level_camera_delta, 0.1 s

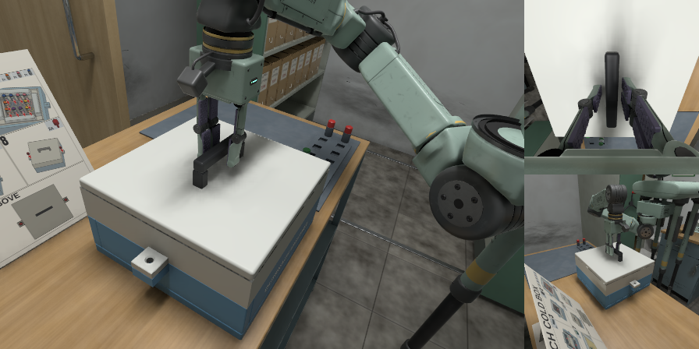R -29 263 418, 0 100 0, -88 0 47, 32. Base. Camera 1260, 8 58 81, 99 -13 0

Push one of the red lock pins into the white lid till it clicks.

R501489500
